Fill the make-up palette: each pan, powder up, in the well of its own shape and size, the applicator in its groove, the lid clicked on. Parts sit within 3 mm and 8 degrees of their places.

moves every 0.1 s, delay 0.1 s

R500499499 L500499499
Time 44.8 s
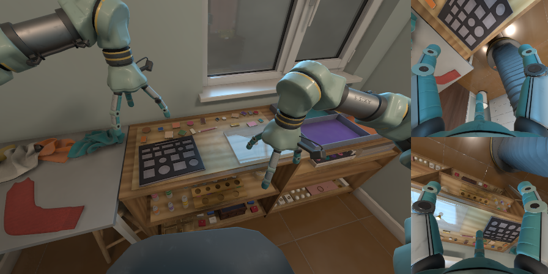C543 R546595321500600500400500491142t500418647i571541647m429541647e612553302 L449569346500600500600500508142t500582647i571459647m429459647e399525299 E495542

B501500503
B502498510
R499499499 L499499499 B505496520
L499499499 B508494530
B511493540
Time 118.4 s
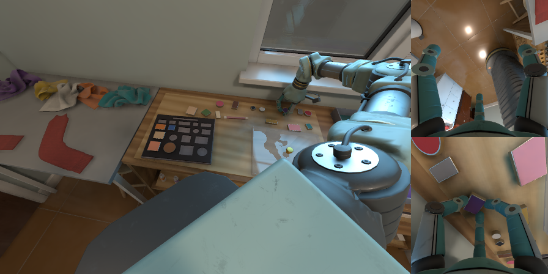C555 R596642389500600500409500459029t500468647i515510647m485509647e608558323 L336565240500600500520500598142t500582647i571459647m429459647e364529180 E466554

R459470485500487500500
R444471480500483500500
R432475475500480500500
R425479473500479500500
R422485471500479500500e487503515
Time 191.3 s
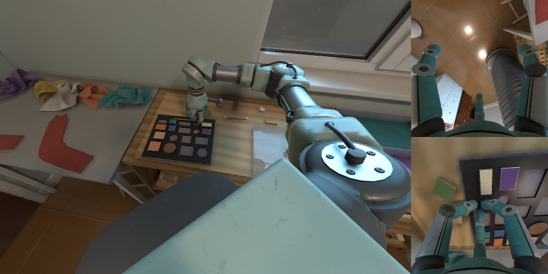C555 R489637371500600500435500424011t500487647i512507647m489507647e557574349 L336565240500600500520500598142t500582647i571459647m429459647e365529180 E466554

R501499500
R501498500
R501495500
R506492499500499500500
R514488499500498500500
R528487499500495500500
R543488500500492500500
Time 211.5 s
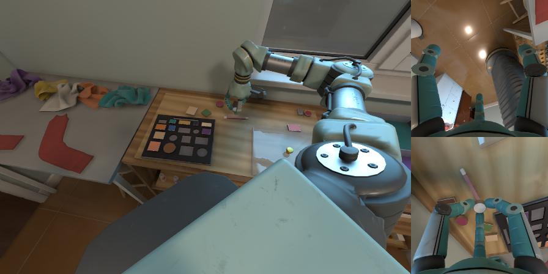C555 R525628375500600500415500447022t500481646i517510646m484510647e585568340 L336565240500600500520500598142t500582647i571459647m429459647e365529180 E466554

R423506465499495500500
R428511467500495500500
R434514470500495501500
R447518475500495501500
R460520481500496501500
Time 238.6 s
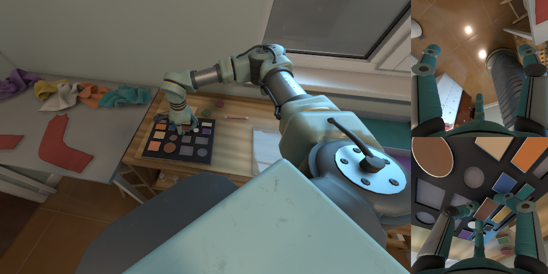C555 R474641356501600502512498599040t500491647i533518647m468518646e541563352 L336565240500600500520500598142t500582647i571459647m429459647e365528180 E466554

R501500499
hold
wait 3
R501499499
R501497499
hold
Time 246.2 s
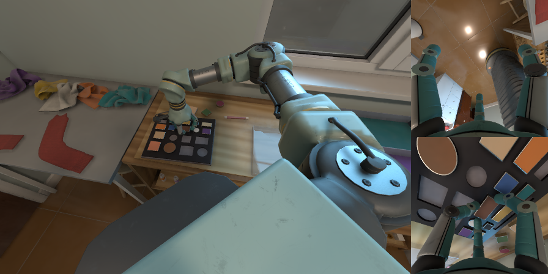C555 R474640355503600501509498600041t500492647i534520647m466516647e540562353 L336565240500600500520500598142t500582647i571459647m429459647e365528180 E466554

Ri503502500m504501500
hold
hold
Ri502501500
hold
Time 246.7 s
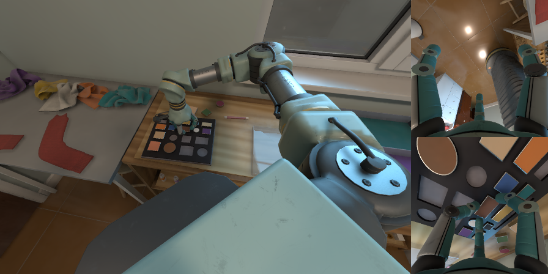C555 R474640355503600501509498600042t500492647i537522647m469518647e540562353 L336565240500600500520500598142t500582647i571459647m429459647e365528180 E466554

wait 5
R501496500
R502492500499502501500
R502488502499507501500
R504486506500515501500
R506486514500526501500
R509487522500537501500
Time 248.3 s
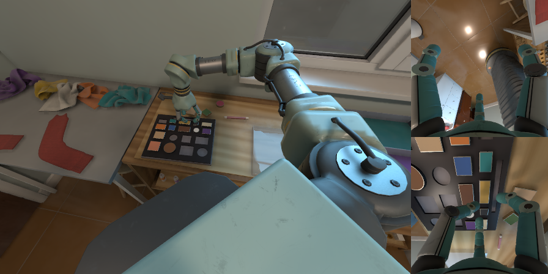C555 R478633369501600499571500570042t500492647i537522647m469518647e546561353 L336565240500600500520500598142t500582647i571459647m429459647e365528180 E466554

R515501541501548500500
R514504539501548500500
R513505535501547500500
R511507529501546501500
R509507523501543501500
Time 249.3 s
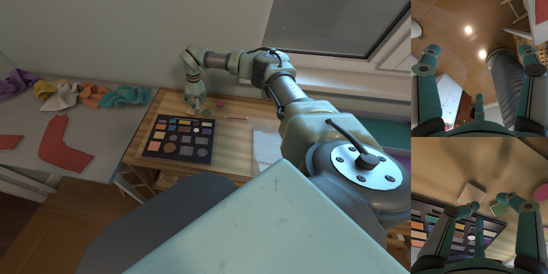C555 R485638390500600500596500471042t500492647i537522647m469518647e544567352 L336565240500600500520500598142t500582647i571459647m429459647e365528180 E466554

hold
R501499499500500500500
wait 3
R500499499
hold
hold
R501499499
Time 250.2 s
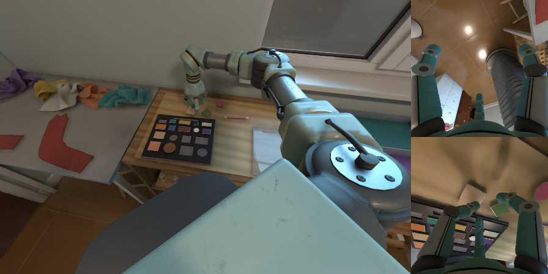C555 R485638390500600500595500470042t500492647i537522647m469518647e544567352 L336565240500600500520500598142t500582647i571459647m429459647e365528180 E466554

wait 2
Rt500488499i487493500m506497500
Rt500486500
Rt500484501
Rt500479502
Rt500478501
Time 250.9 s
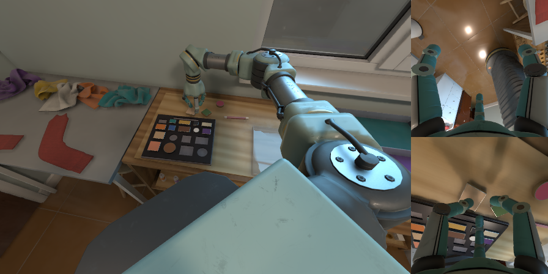C555 R485638390500600500595500470041t500473647i525515647m475515647e544567352 L336565240500600500520500598142t500582647i571459647m429459647e365528180 E466554

Rt500479500
Rt500481499
Rt500487499
hold
hold
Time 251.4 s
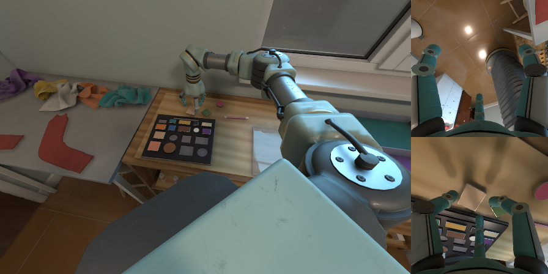C555 R485638390500600500595500470057t500447647i524515647m475515647e544567352 L336565240500600500520500598142t500582647i571459647m429459647e365528180 E466554

hold
R501502499
R501506499
R501511499
R501513499
R501512499500500500500
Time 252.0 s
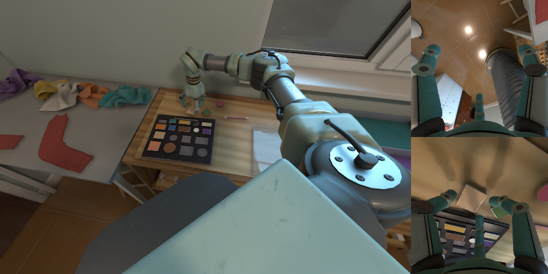C555 R485641390500600500595500470058t500446647i524515647m475515647e544568351 L336565240500600500520500598142t500582647i571459647m429459647e365528180 E466554

R501510499
hold
R502503499
hold
hold
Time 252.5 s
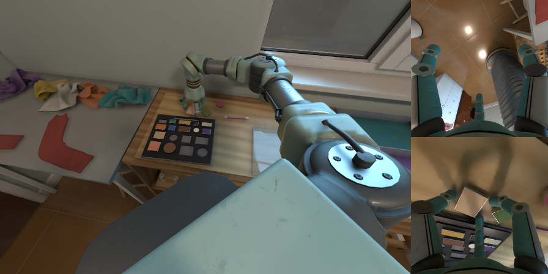C555 R485644390500600500595500470058t500446647i524515647m475515647e543570351 L336565240500600500520500598142t500582647i571459647m429459647e365528180 E466554

R501499500
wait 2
Rt500507500i491494500m510494500
hold
Ri492495500
Rt500503499
Rt500505499i494496499m505496498
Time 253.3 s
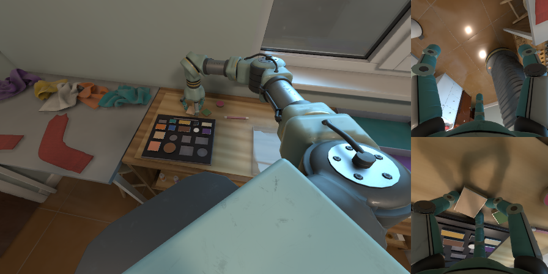C555 R485644390500600500595500470043t500451647i517510647m483510647e543570351 L336565240500600500520500598142t500582647i571459647m429459647e365528180 E466554

Rt500507499i493495498m506495497
Rt500509499i493494497m507494496
Rt500511500i495493497m505494497
Rt500513499i498493496m503493497
Rt500514499i501493497m500493498
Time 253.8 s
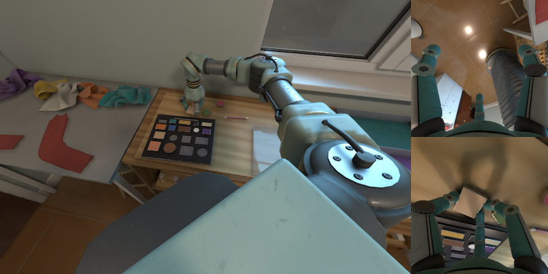C555 R485644390500600500595500470037t500451647i512509646m487509646e543570351 L336565240500600500520500598142t500582647i571459647m429459647e365528180 E466554

hold
hold
R501494498
R501490497500499500500
R500483491500492500500
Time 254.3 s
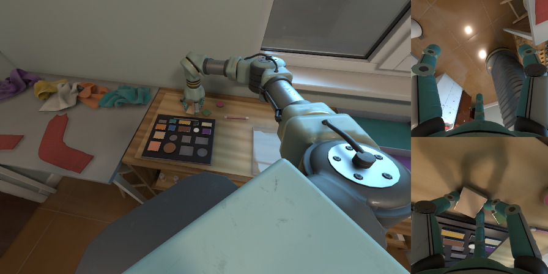C555 R485643390500600500595500470037t500452647i513509645m487509646e543570351 L336565240500600500520500598142t500582647i571459647m429459647e365528180 E466554

R499479483500484500500
R497476471500472500500
R496476460500463500500
R495480450499457500500e511490501
R494485444499455500500
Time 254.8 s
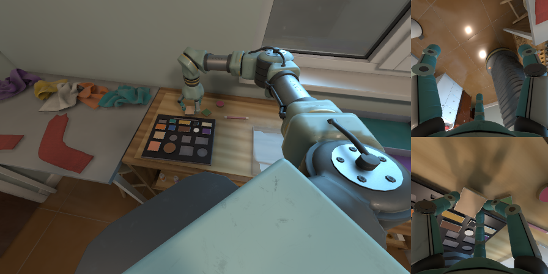C555 R484635381500600501600500501037t500452647i513509645m487509646e549564352 L336565240500600500520500598142t500582647i571459647m429459647e365528179 E466554

R493490441499454500500
R493494440500454500500
R493497440500454500500
R493501440499454500500
R493504444499454500500
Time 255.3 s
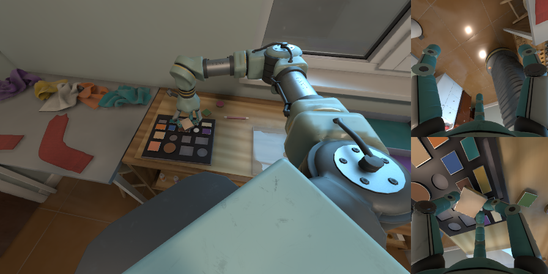C555 R481633357500600501580500560037t500452647i513509645m487509646e550562352 L336565240500600500520500598142t500582647i571459647m429459647e365529180 E466554

R494507449499454500500
R495510458500456500500
R497512467500458500500
R499512478499466500500
R500509488499475500500
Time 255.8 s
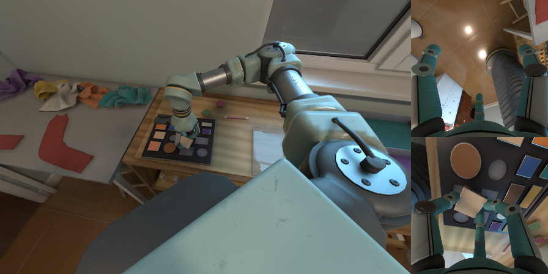C555 R478636340500600501530499595037t500452647i513509645m487509646e546562353 L336565240501600500520500598142t500582647i571459647m429459647e365529180 E466554

R500505494499485500500
R501502498
R501500499500498500500
hold
hold
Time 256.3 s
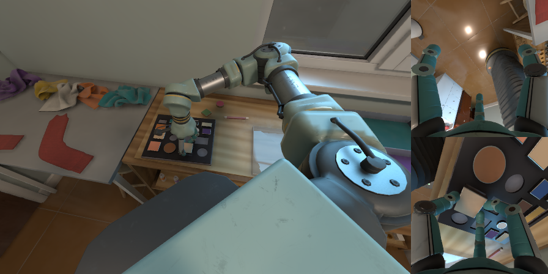C555 R478639337500600500513500599037t500452647i513509645m487509646e545562353 L336565240500600500520500598142t500582647i571459647m429459647e365529180 E466554

hold
R502500500499501500500
R502501499498501499500
R502503499
R502504499
R501504500
R501504500
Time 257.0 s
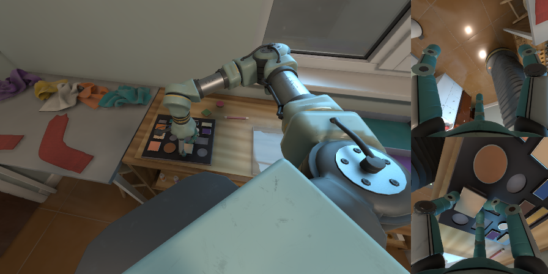C555 R478640337501600498514502599037t500452647i513509645m487509646e544563352 L336565240500600500520500598142t500582647i571459647m429459647e365529180 E466554

R501503500
R502503500
hold
hold
R501500499t500502499i503500502m497499501
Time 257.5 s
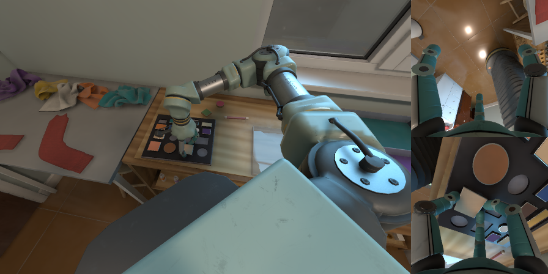C555 R478641337501600498514502599037t500452647i513509645m487509645e544564352 L336565240500600500520500598142t500582647i571459647m429459647e365529180 E466554

Rt500503499i505500503m495499502
Rt500504498i507499504m493498503
Rt500507499i509499505m491498504
Rt500497500i513505501m486504501
Rt500494500i509503498m491503498
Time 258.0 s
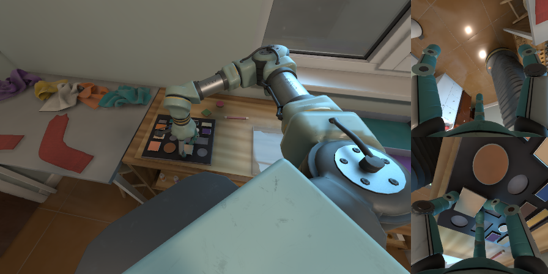C555 R478641337501600499514501599040t500451646i514509647m484509648e544563353 L336565240500600500520500598142t500582647i571459647m429459647e365529180 E466554

Rt500491500i509504498m492505498
Rt500494500i508506497m493508497
Rt500500501i508508498m497508498
Rt500503500i506508499m502507499
Rt500504500i499501501m505499501
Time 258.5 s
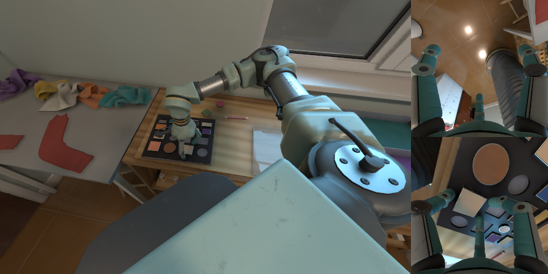C555 R478642337501600498514502599063t500443647i526517643m474518644e544564352 L336565240500600500520500598142t500582647i571459647m429459647e365529180 E466554

Rt500506500i495497502m505495502
Rt500503500i494494502m503494502
Rt500501500i493492502m503491502
Rt500499500i494491502m504490502
Ri494491501m503489501
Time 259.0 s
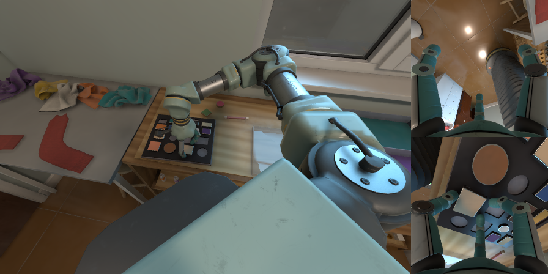C555 R478641337501600499514501599051t500448647i521513646m479514646e544563352 L336565240500600500520500598142t500582647i571459647m429459647e365529180 E466554

Ri496495501m503489500
Ri501503500m501492499
Ri505509499m498500499
R502500499i505511498m494508498
R502498499i505511497m495512498
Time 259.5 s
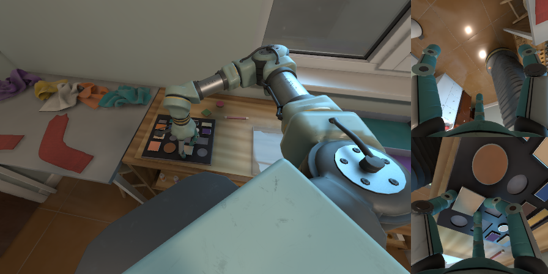C555 R478641337501600499514501599047t500447647i518512646m482506646e544564352 L336565240501600500520500598142t500582647i571459647m429459647e365529180 E466554

Ri507509498m497514497
R501497500i504501500m499505500
R501498501i500495502m500498502
Ri498493503m500494503
R501499502i497494502
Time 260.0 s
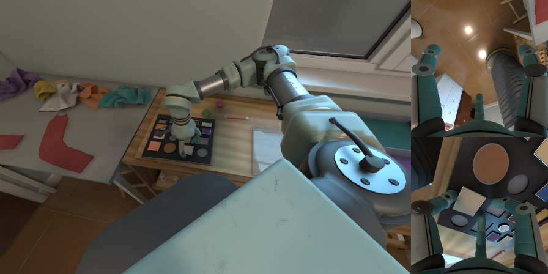C555 R478641337501600498514502599057t500447647i524517645m478516646e544563352 L336565240500600500520500598142t500582647i571459647m429459647e365529180 E466554

hold
hold
hold
R502498499
R502497498
hold
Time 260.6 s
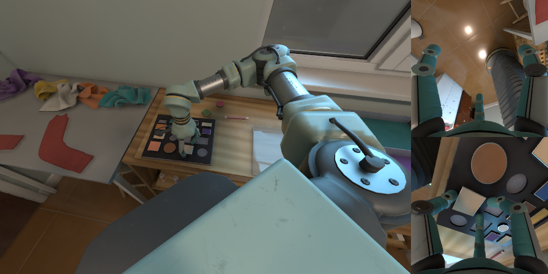C555 R478641338501600498514502599052t500447647i521513646m479513647e544563352 L336565240500600500520500598142t500582647i571459647m429459647e365529180 E466554

hold
hold
hold
R505499499
R509499498
R509499499
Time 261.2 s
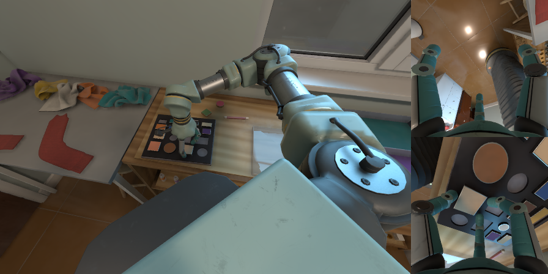C555 R479640337501600498514502599052t500447647i521513646m479513647e545563352 L336565240501600500520500598142t500582647i571459647m429459647e365529180 E466554

R507499500
R504499501
R502499502
hold
R501499502
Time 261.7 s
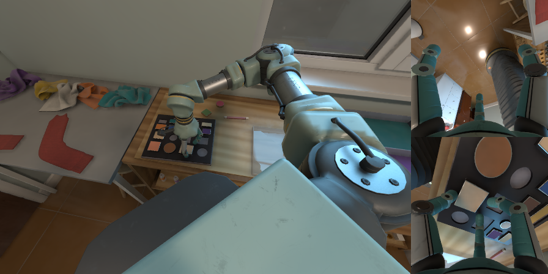C555 R481640338501600498514502599052t500447647i521513646m479513647e547563352 L336565240500600500520500598142t500582647i571459647m429459647e365529180 E466554

hold
hold
R502498499
R501497497
hold
hold
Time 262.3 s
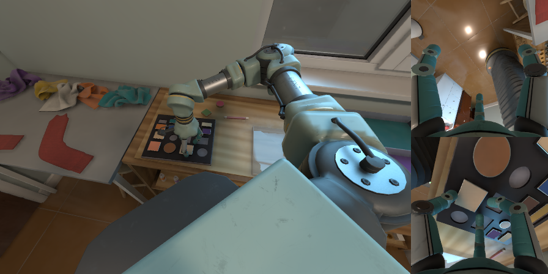C555 R481640338501600498514502599052t500447647i521513646m479513647e547563352 L336565240500600500520500598142t500582647i571459647m429459647e365529180 E466554

R501498499
hold
hold
R501496500
R502492501500501501500
R504487507500503501500
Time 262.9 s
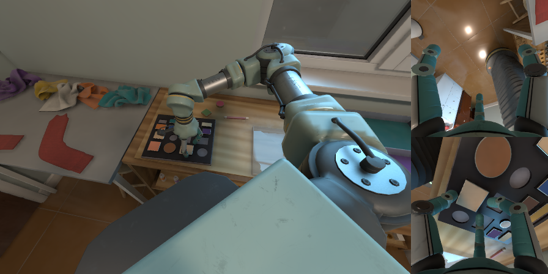C555 R481639337501600498514502599052t500447647i521513646m479513647e547562352 L336565240500600500520500598142t500582647i571459647m429459647e365529180 E466554

R508484515500507501500
R513485529500512500500
R518487542500516500500
R524491557501519500500
R528494566501521500500
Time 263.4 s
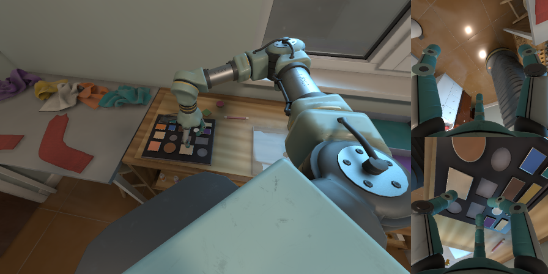C555 R485634350500600498529502596052t500447647i521513646m479513647e554559352 L336565240500600500520500598142t500582647i571459647m429459647e365529180 E466554

R531497572501521501500
R531499573501521501500
R530502570501521501500
R528505565501521500500
R523507554501521500500
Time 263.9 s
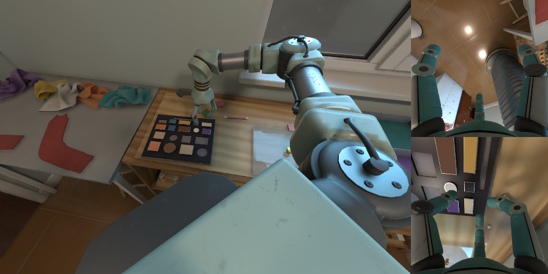C555 R497634378499600499556502583052t500447647i521513646m479513647e560558351 L336565240500600500520500598142t500582647i571459647m429459647e365529180 E466554

R518508543501519500500
R513507529501516500500
R509507518501511500500
R505504509501507500500
hold
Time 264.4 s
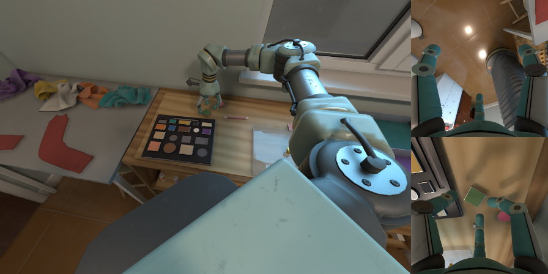C555 R502638391499600499572501569052t500447647i521513646m479513647e558561351 L336565240500600500520500598142t500582647i571459647m429459647e365529179 E466554

hold
R501499499
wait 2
R501503499
R501506499501499499500
R501511499
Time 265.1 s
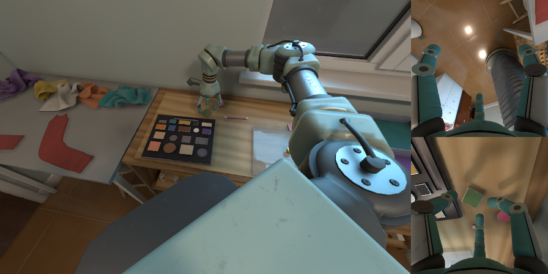C555 R502638391499600500573501569052t500447647i521513646m479513647e558561351 L336565240500600500520500598142t500582647i571459647m429459647e365529180 E466554

R501512499
R501513499
R501511499
R500507500
R500503500
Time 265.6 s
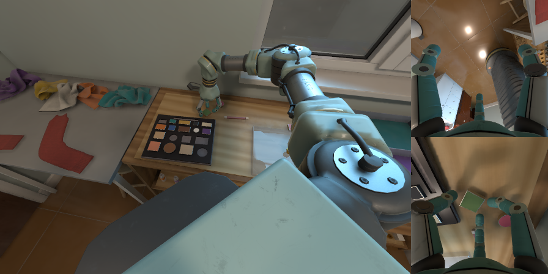C555 R502644391500600500572499569052t500447647i521513646m479513647e557564351 L336565240500600500520500598142t500582647i571459647m429459647e365529180 E466554

hold
hold
hold
Rt500511500i494496500m506496500
hold
hold
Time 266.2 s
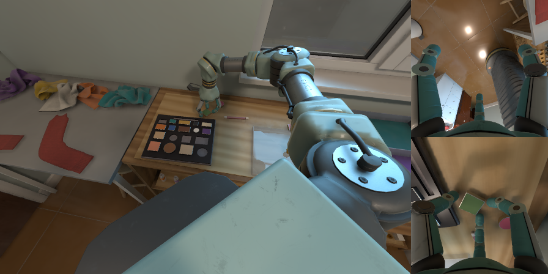C555 R502644391500600501572499569042t500455647i518510647m482511647e557564351 L336565240500600500520500598142t500582647i571459647m429459647e365529180 E466554

Ri497498500
Rt500503500
Rt500504500i497498500m502499500
Rt500505500i497498499m503498499
Rt500506500i497497499m503497499
Rt500506499i497497498m503496498
Ri498496498m503495498
